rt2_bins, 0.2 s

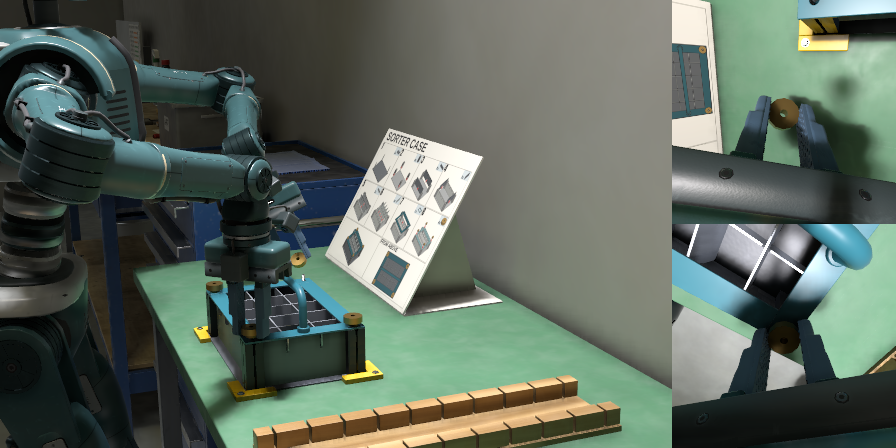R 308 -316 94, 0 0 -100, 83 -56 0, 27. L 411 40 94, 39 -17 -90, -91 3 -40, 25. Base. Camera 247 -1567 529, 14 96 -23, 99 -15 -3

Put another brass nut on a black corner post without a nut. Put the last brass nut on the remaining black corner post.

0 128 128 128 128 128 128 253 128 121 131 114 131 135 253 128 128 128
